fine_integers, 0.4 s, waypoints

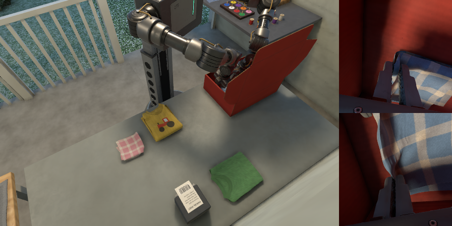R 408 21 820, -17 10 -98, 93 -31 -19, 3. L 441 119 819, -28 -25 -93, 93 -31 -19, 11. Base. Camera 776 -812 1777, -41 41 -82, 75 66 -5
40846,2139,81998,-24061,-17213,1170,343,44109,11885,81926,24394,18267,-5908,1110,0,0,0

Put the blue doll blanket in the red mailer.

40687,2244,82381,-24078,-17294,1200,2754,43885,11985,82316,24411,18271,-5778,2685,0,0,2
